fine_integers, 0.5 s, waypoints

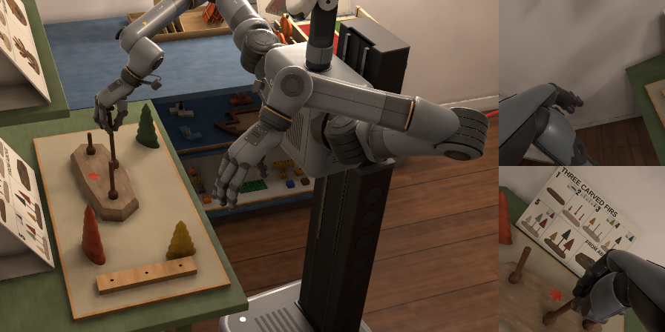R 487 -308 192, 5 2 -100, 100 -5 5, 1, tips 17 39 123, 24 56 125, 6 56 124, -14 43 56. L 416 314 417, 0 0 -100, -96 -28 0, 96, tips 17 13 122, 29 -106 123, 6 -107 125, -18 -107 121. Camera 964 1304 1297, -40 -70 -59, -89 46 5
48680,-30752,19215,22629,21480,869,102,1727,3887,12325,2432,5637,12487,560,5641,12416,-1360,4323,5611,41621,31422,41725,-25112,18822,13,9600,1688,1264,12196,2906,-10600,12348,560,-10692,12458,-1799,-10700,12100

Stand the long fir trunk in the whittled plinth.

48727,-30736,18756,22622,21477,874,0,1976,5460,11711,2331,4620,12060,560,4852,12028,-1352,4332,5613,41609,31443,41723,-25102,18835,11,9600,1688,1264,12196,2906,-10600,12348,560,-10692,12458,-1799,-10700,12100
